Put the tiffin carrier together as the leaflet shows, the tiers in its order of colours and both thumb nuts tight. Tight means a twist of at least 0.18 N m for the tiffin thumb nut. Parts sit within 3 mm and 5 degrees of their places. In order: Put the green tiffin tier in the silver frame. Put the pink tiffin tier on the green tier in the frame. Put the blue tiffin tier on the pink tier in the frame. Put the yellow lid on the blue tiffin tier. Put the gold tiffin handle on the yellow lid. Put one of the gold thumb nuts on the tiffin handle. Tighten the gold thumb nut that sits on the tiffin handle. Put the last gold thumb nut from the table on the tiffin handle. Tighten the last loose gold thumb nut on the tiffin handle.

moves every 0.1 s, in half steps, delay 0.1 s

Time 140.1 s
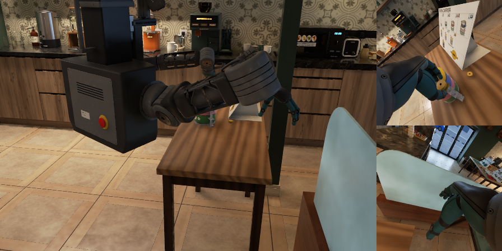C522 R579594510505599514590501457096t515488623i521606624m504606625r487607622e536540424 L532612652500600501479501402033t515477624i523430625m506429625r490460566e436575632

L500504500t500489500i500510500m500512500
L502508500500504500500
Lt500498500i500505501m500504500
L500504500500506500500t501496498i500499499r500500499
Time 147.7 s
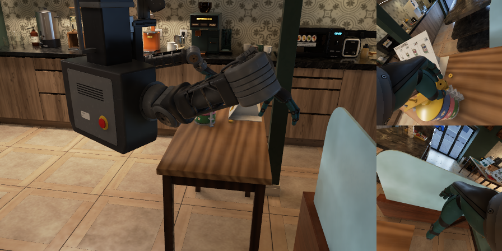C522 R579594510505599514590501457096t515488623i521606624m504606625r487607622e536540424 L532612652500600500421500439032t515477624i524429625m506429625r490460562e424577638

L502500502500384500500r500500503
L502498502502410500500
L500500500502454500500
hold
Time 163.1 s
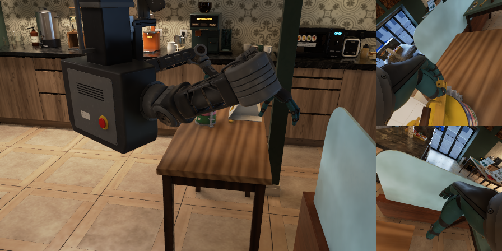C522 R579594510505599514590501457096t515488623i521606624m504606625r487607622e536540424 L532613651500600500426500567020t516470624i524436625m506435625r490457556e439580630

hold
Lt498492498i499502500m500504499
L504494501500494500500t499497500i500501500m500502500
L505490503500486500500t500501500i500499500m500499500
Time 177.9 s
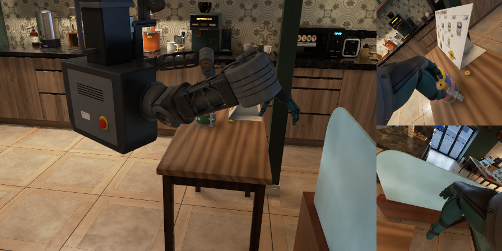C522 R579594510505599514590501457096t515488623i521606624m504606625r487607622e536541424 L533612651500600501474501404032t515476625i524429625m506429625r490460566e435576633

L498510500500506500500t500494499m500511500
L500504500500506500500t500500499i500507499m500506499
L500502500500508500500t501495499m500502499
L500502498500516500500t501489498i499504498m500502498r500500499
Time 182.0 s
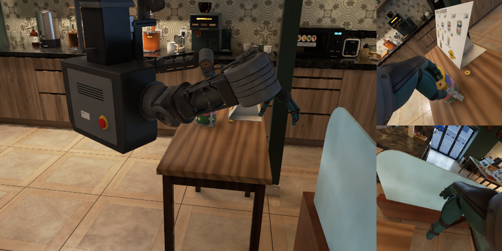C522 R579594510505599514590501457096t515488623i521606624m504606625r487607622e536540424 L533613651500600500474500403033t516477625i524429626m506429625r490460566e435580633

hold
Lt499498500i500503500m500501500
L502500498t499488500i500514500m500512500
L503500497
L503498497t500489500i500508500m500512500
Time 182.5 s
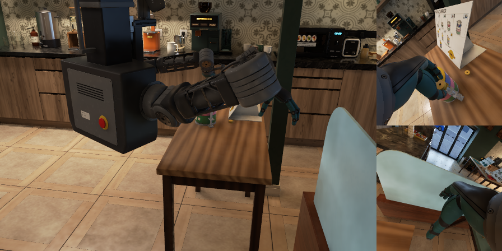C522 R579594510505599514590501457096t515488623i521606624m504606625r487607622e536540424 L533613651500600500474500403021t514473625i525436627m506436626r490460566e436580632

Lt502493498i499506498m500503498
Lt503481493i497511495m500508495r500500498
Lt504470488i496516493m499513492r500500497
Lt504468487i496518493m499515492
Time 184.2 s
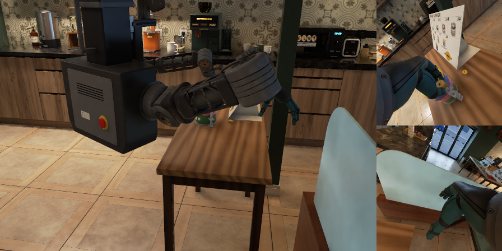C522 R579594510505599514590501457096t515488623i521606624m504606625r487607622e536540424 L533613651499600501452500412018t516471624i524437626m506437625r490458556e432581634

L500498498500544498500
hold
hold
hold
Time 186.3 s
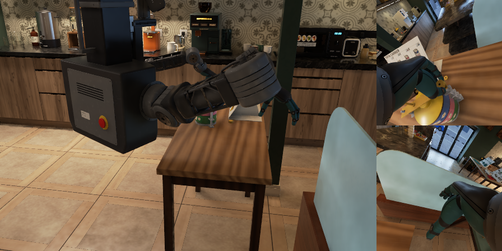C522 R579594510505599514590501457096t515488623i521606624m504606625r487607622e536540424 L533614650500600500404500470018t516470624i523437626m505438625r490457556e421584639

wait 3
L500502500
Lt496470488
hold
hold
L500502500500514500500
L500502500500528500500
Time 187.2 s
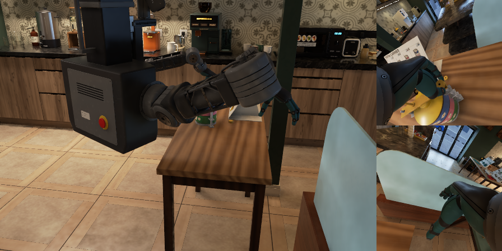C522 R579594510505599514590501457096t515488623i521606624m504606625r487607622e536540424 L533614650500600500404500471018t515470624i523437626m505438625r490457556e421584639

L500502500500536500500t496470488
L502502500500534500500
L502502500500522500500
L500502498500510500500
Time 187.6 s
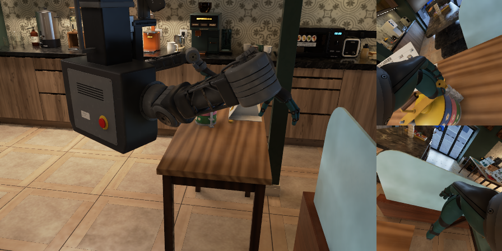C522 R579594510505599514590501457096t515488623i521606624m504606625r487607622e536540424 L533614650500600500400500492018t515471624i523437626m505438624r490457556e422585638

L500502498
hold
hold
L500502498500520500500t495470487m501511495
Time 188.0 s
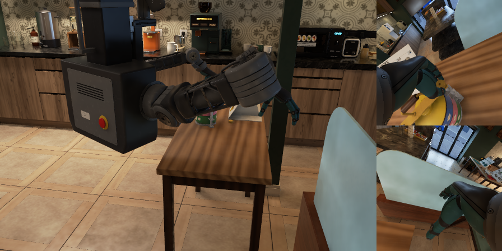C522 R579594510505599514590501457096t515488623i521606624m504606625r487607622e536540424 L533614650500600500400500494018t515471624i523437626m505438624r490457556e422585638

L500502498500534500500
L500502498500528500500
hold
hold
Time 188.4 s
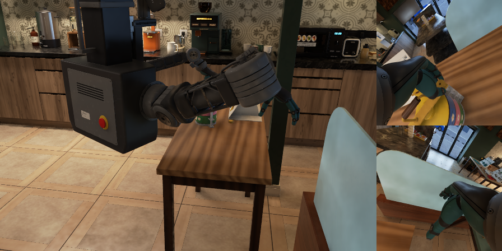C522 R579594510505599514590501457096t515488623i521606624m504606625r487607622e536540424 L533614651501600500400501509018t516471624i523436626m505439624r490457556e423586638

Lt492470487i498519493m501510496
hold
L501502496500500502500t495484495i499510497m500505498
L501500496500494502500t501500500i499500500m499500500
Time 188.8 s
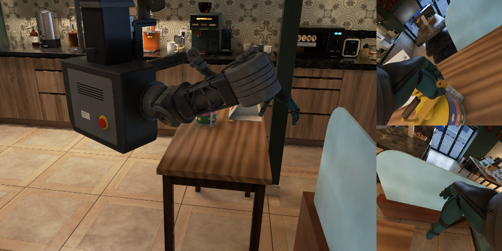C522 R579594510505599514590501457096t515488623i521606624m504606625r487607622e536540424 L533614651500600500400500508019t516471624i524437626m505438625r490457556e423586638

L499486494500492500500t500502500i499497500m499498500
L497462493500494498500t500504500i499495500m500496500e495478505
L494438499503490495500t500509499i500489499m501490499r500501502
L488426508510480490500t499508500i500492500m501491500r500502506
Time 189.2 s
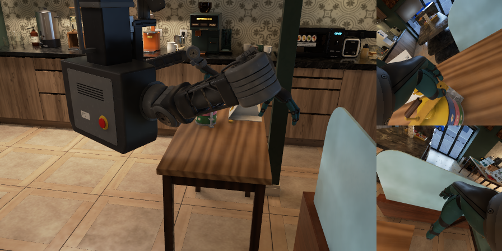C522 R579594510505599514590501457096t515488623i521606624m504606625r487607622e536541424 L532607650502600501400502503028t516476624i523431626m505434625r490457556e422582638

L477432513513472486500t499504500i501495499m501493500r500503507
L464446513514468483500m501498501r500502506
L455460517514468481500i500501499r500501504
L451472518515470479500i500501500r500500503
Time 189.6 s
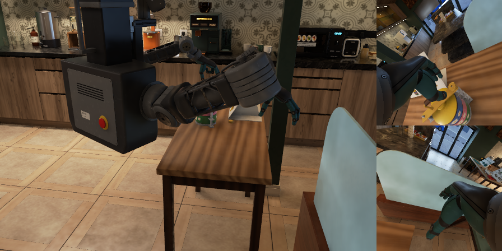C522 R579594510505599514590501457096t515488623i521606624m504606625r487607622e536541424 L526596653512599512403514482038t515480624i524426625m506427625r490460564e411579642

L451480520513472478500
L451486520513472478500
L450490522511470476500e430506503
L448494521509470475500
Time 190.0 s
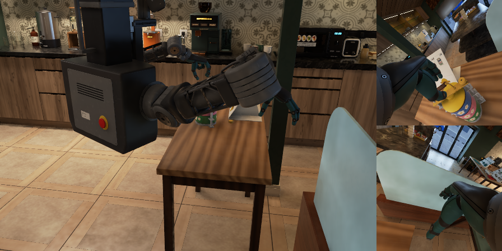C522 R579594510505599514590501457096t515488623i521606624m504606625r487607622e536541424 L515592658525593526413534463038t515480624i524427625m506427625r490460566e397581643

L448496523507470477500
L448498523505470479500
L448500523503468478500
L448506523501468478500
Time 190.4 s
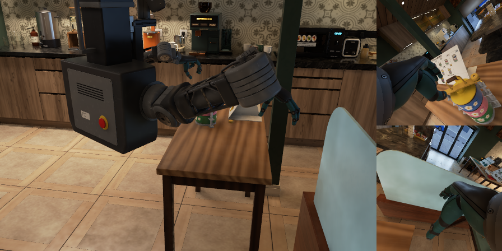C522 R579594510505599514590501457096t515488623i521606624m504606625r487607622e536541424 L505591663533588535430548447038t515480624i524427625m506427625r490460566e385584642

L447508525496466481500
L447510527494466482500
L447510527491466486500
L445512525488466489500
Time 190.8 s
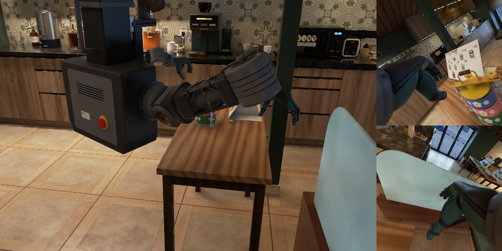C522 R579594510505599514590501457096t515488623i521606624m504606625r487607622e536541424 L496593668535585539448552432038t515480624i524427625m506427625r490460566e377587640

L445510525486464491500e479496495
L447512527485464495500
L447512529482464498500
L447514529482466500500
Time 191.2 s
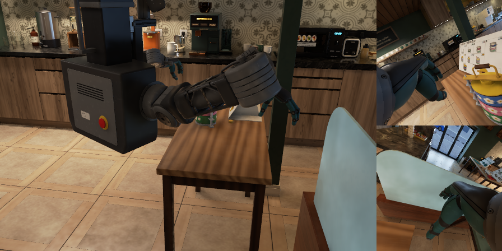C522 R579594510505599514590501457096t515488623i521606624m504606625r487607622e536541424 L483596674528589537472544415038t515480624i524427625m506427625r490460566e373586640

L444514531482466500500
L443516535484464501500
L441516534485466501500
L440518532485468501500
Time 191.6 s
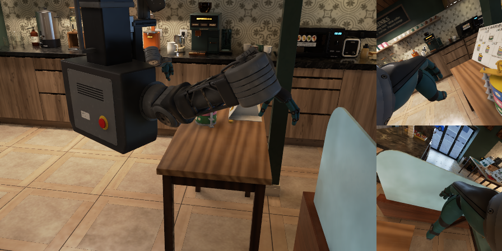C522 R579594510505599514590501457096t515488623i521606624m504606625r487607622e536541424 L473599680521592533491535407038t515480624i524427625m506427625r490460566e371586639

L443514527490474500500
L456512521494480501500e485494495
L475508513498488500500e486490497
Re498496502 L490504506e494494499
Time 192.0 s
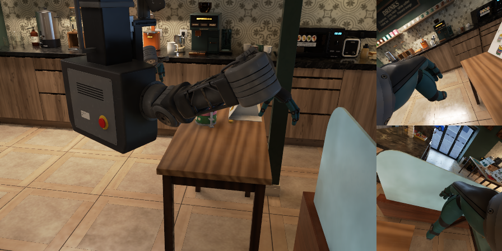C522 R579594510505599514590501457096t515488623i521606624m504606625r487607622e536540424 L463601685517594531506530405038t515480624i524427625m506427625r490460566e367585638

hold
hold
hold
B500500499
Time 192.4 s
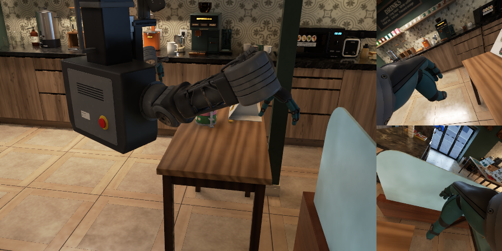C522 R579594510505599514590501457096t515488623i521606624m504606625r487607622e536540424 L463601685517594531505530405038t515480624i524427625m506427625r490460566e367585638

B499500494
L500500500 B498499485
B497498473
B496498462
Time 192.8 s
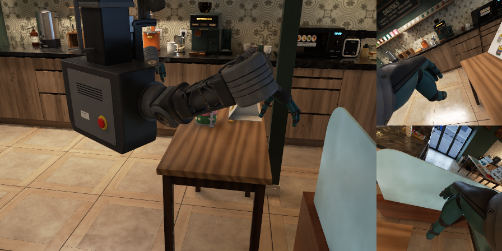C522 R578594504506599514589501454096t515488623i521606624m504606625r487607622e532540420 L470601683518594530502530405038t515480624i524427625m506427625r490460566e372585640

B495497451
B495496442
B494495433
B493495427
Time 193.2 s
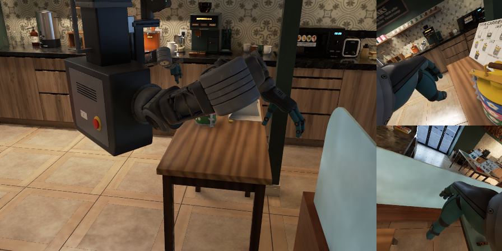C522 R574594475508599512579501438096t515488623i521606624m504606625r487607622e516540403 L500601671523594526484530406038t515480624i524427625m506427625r490460566e392585645

B492493421
B493492418
B493492415
B493492415
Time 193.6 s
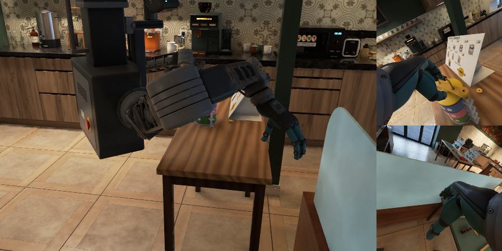C522 R561594439511599510562501422096t515488623i521606624m504606625r487607622e489540384 L534601647529594520463530412038t515480624i524427625m506427625r490460566e423585648

B494491416
L500500500500500500500 B495491419
B495492424
L498500502 B496492430
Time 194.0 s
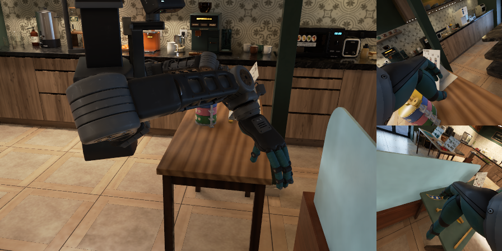C522 R545594412513599508546501411096t515488623i521606624m504606625r487607622e458540370 L560601621532594514446530421038t515480624i524427625m506427625r490460566e455585642

B497493437
B498494446
B499495455
B499496466
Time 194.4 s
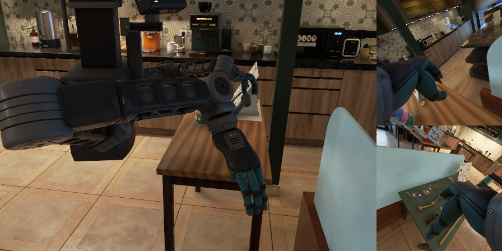C522 R528594393514599506531501405096t515488623i521606624m504606625r487607622e437540365 L576601597534594509434530431038t515480624i524427625m506427625r490460566e477585634

B499497477
B500499490
hold
hold
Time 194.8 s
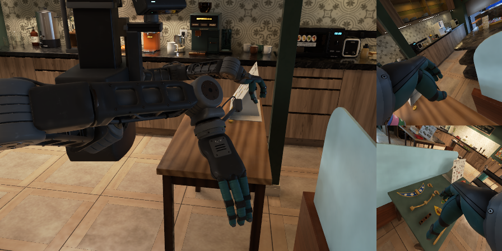C522 R524594388514599505527501404096t515488623i521606624m504606625r487607622e431540364 L580601590534594508432530434038t515480624i524427625m506427625r490460566e482585632

hold
hold
hold
hold
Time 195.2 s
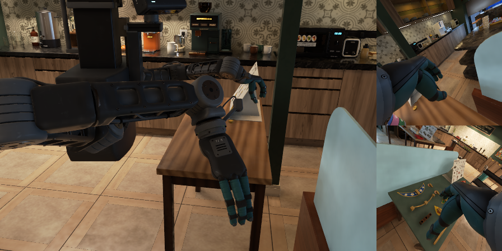C522 R524594388514599505527501404096t515488623i521606624m504606625r487607622e431540365 L580601590534594508432530433038t515480624i524427625m506427625r490460566e482585632

L495508521498492498500t500503500i500496500m500496500
L490516545497482495500t500504500i500495500m500495500
L484524566496472491500
L480526575497468487500
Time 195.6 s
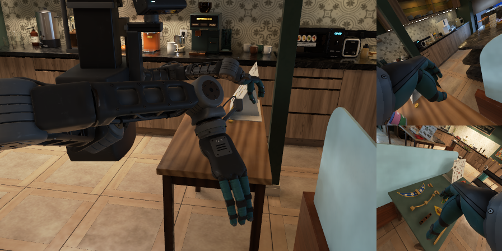C522 R524594388514599505527501404096t515488623i521606624m504606625r487607622e431540364 L578605600537592510443532424046t515483624i524423625m506422625r490460566e478585634

L478526575495464485500
L478524571496464483500
L482522566496464483500
L482524566496464483500
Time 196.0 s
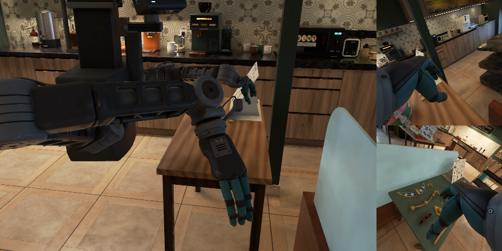C522 R524594388514599505527501404096t515488623i521606624m504606625r487607622e431540364 L574609614544588517467534412046t515484624i524422625m506422625r490460566e471586637

L482522564491464484500
L482520564489464483500
L484518562488466487500
L484520562486466491500
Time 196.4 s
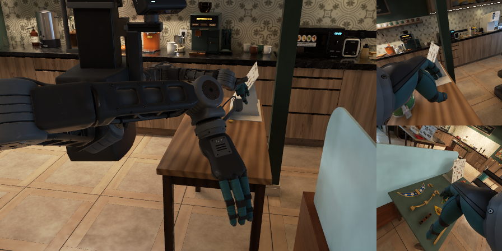C522 R524594388514599505527501404096t515488623i521606624m504606625r487607622e431540364 L571613626548585522491530405046t515484624i524422625m506422625r490460566e467586638

L486522563483464494500e498494502
L487526561482464496500
L487524559482466500500
L486526556478468506500
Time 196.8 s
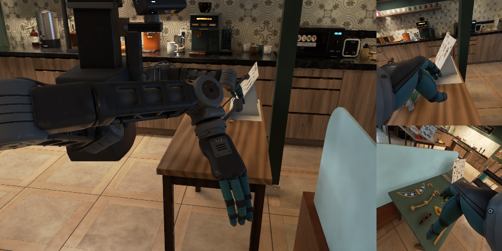C522 R524594388514599505527501404096t515488623i521606624m504606625r487607622e431540365 L569618638545586523515518403046t515484624i524422625m506422625r490460566e467585638

L489524553478468507500
L491528551477468511500
L492530547479470514500
L490530547478470516500
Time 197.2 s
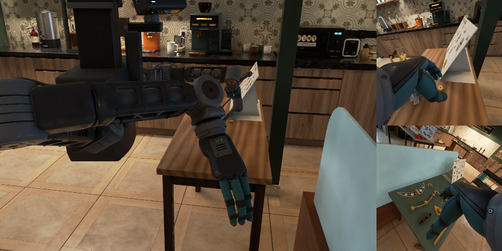C522 R524594388514599505527501404096t515488623i521606624m504606625r487607622e431540365 L566624649534592517536504407046t515484624i524422625m506422625r490460566e470587637

L490532545480470516500
L493534543482470519500
L493536543484470519500
L493540543484470519500
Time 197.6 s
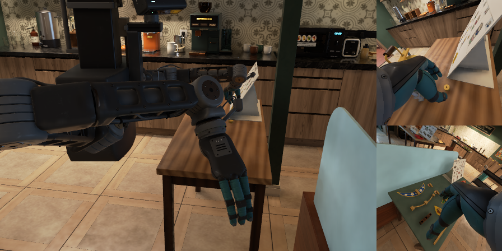C522 R524594388514599505527501404096t515488623i521606624m504606625r487607622e431540365 L564632659517598509557497418046t515484624i524422625m506422625r490460566e477590633

L493548541484470519500
L495556534485470521500
L497562524490472518500
L499566516492474517500
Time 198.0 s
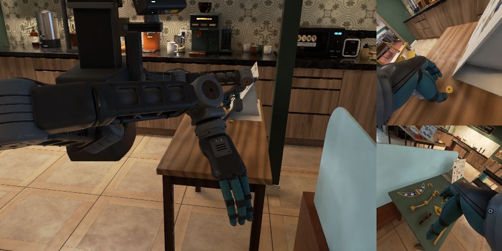C522 R524594388514599505527501404096t515488623i521606624m504606625r487607622e431540365 L562643665503600501573499431046t515484624i524422625m506422625r490460566e489593626

L498556508496482509500
L500542502
L499524504
L499510504500500500500
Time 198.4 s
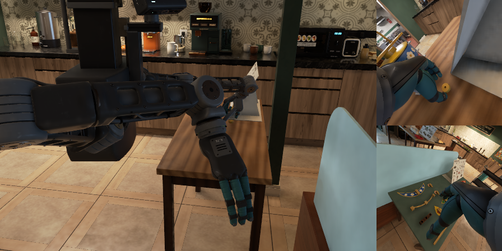C522 R524594388514599505527501404096t515488623i521606624m504606625r487607622e431540365 L562651665500600500576500435046t515484624i524422625m506422625r490460566e495595620

hold
hold
hold
L498518500
L500534500502500500500
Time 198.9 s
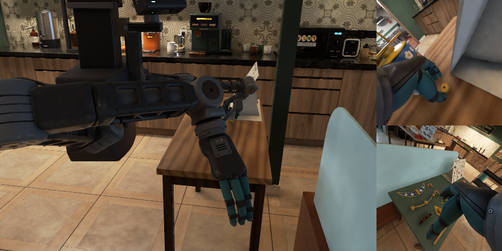C522 R524594388514599505527501404096t515488623i521606624m504606625r487607622e431540364 L562652666500600500576500436046t515484624i524422625m506422625r490460566e495596620

L500542498
L503532497
L500520500
hold
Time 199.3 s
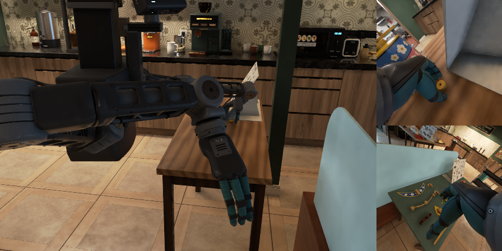C522 R524594388514599505527501404096t515488623i521606624m504606625r487607622e431540364 L562658665500600500576501436046t515484624i524422625m506422625r490460566e496598618

hold
hold
Lt501487500i500512500m500512500
hold
Lt501487500i500512500m500512500
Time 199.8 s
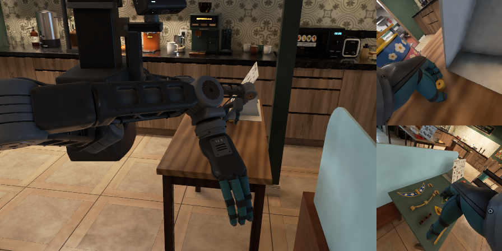C522 R524594388514599505527501404096t515488623i521606624m504606625r487607622e431540364 L562658665500600500576500435028t515476625i524433625m506432625r490460566e496598618

L498504498t500488500i500511500m500511500
L496494499t500490500i500505500m500505500
L496478499t500499500m500500499e496486509
L496466499t501494498i499502499m500503498
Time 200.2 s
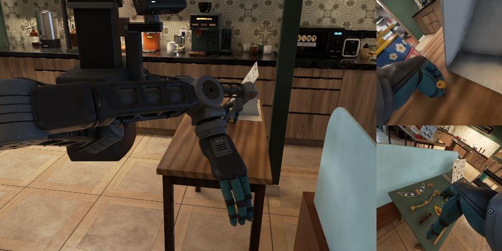C522 R524594388514599505527501404096t515488623i521606624m504606625r487607622e431540365 L562657665500600500576500436022t515473626i524437626m506436626r490460566e496597619

L500460500t501489496i499506498m500506497r500500497
L500472500t502483495i499507498m500508498
L500486500t501485495r500500497
Lt501484495i499508497m499508497r500500497
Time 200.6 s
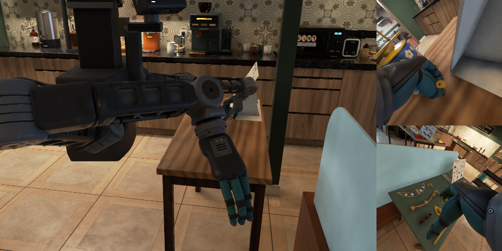C522 R524594388514599505527501404096t515488623i521606624m504606625r487607622e431540365 L562651665500600500576501436020t515472624i524437626m507436626r490460563e495595620

Lt501485496m499509497r500500497
hold
L500496500i498508498r500500497
L500474500500506500500
